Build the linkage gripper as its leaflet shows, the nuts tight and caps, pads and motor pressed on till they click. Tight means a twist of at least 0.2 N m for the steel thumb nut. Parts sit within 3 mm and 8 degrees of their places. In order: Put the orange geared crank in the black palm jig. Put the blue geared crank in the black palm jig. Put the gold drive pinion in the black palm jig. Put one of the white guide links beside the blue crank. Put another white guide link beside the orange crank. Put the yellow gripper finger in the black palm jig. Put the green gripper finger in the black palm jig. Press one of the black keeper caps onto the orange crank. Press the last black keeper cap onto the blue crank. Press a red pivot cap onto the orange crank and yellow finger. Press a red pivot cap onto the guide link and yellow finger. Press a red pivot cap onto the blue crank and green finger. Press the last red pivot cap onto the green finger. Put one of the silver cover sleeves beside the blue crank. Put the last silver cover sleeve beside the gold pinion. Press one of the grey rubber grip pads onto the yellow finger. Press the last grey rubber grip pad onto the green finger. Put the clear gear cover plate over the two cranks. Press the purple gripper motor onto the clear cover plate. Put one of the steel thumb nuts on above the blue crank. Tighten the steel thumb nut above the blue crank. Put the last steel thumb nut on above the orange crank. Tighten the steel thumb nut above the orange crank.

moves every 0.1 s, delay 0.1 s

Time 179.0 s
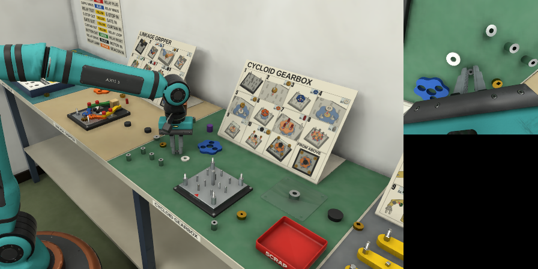C529 R472658501500600500400500502013

R499477500
R498482499
R499488499
hold
hold
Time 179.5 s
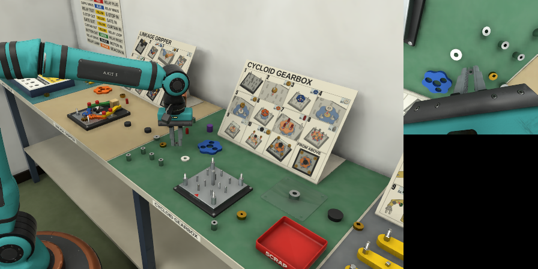C529 R472651501500600500400500502013

hold
R496491501
R491482504500499500500
R478476512500496500500
R464476520500494500500
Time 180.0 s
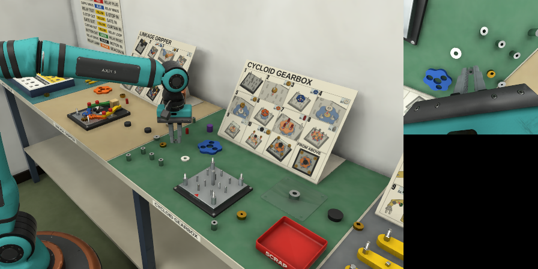C529 R470647502500600500400500501013

R448481529500492500500
R437488534500490500500
R431494538500489500500
R429497539501488500500
R429499540501489501500
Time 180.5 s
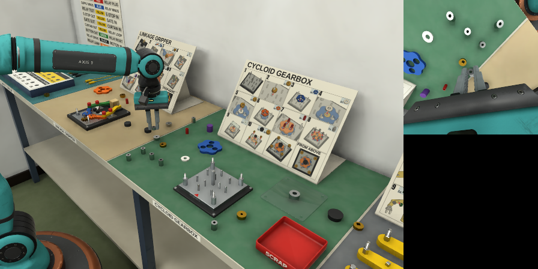C529 R446642516501600499401501487013

R428499539501489501500
R428499539501489501500
R428499540501488501500
R429499539501488501500
R430499539501488501500
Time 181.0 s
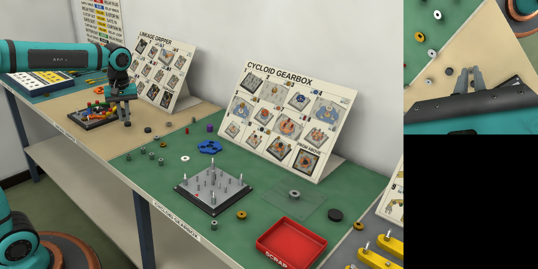C529 R417642533501600499404501471013

R434499537501489501500
R438499535501490501500
R444499531501491501500
R450500528501492501500
R456501524500493501500
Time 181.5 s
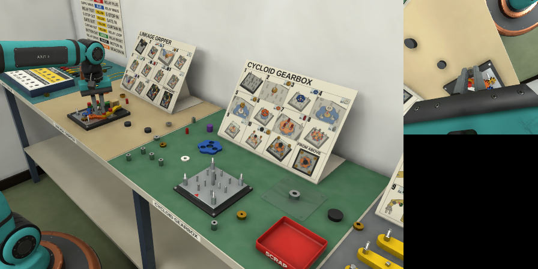C529 R393642548501600500409501458013

R463502521500494501500
R471505516500496501500
R479507512501497501500
R487509507
R494508503
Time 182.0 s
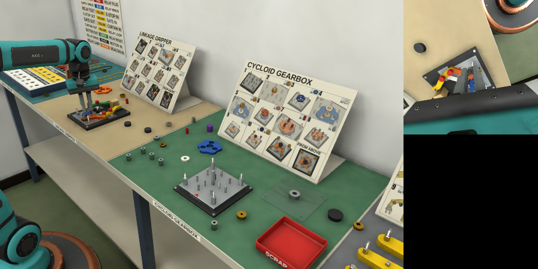C529 R381644555500600500412500452013

R498507500
R500505499
R500503499
R500502499
hold
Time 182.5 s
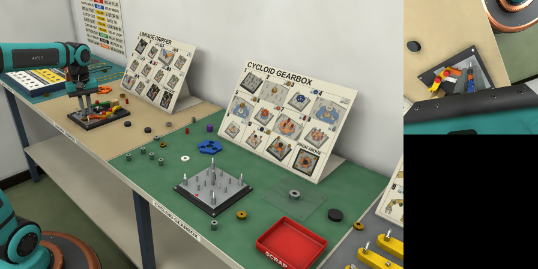C529 R381647555500600500412500452013

hold
R499499500
hold
hold
R500499499
hold
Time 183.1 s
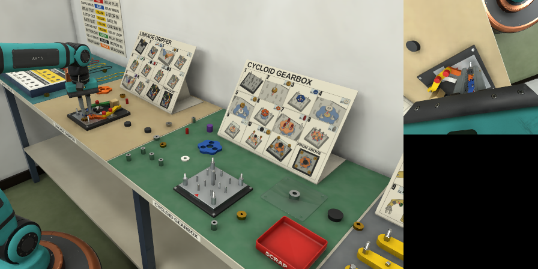C529 R381647555500600500412500452013

hold
R501499498
hold
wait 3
R499501499
R500503499
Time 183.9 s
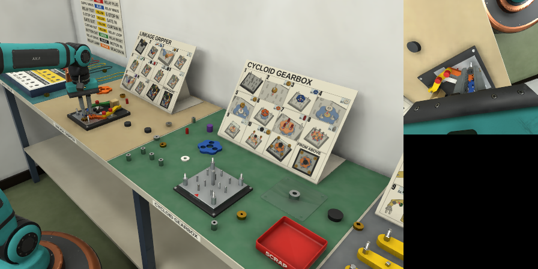C529 R381647555500600500412500452013

R500505499
R500506499
R499506499
R499506499
R500506499
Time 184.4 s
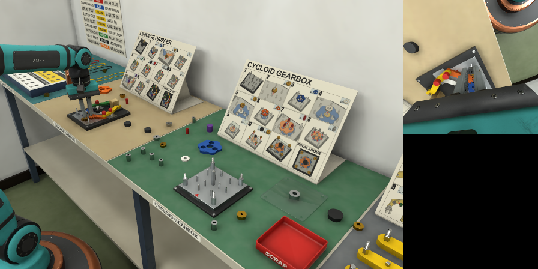C529 R381650554500600500412500452013

R500506500
R500506500
R500506499
R499506499
R499506499
